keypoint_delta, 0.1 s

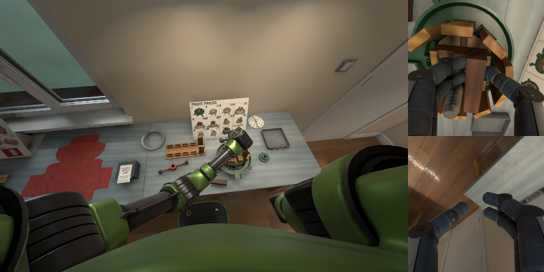R 682 636 119, 10 98 15, -83 0 56, 19, tips 0 -19 145, 12 18 146, -12 18 146. L 168 772 381, 0 100 1, -12 -1 99, 20, tips 0 18 144, 12 -19 147, -12 -19 147. Base. Head -6 59. Camera 950, 0 86 51, 100 0 0

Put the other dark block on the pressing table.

R500500500503500497496500502t500500500i500500500m500500500 L500449500502501486498500515t500477489i500520491m500520492 B500500500
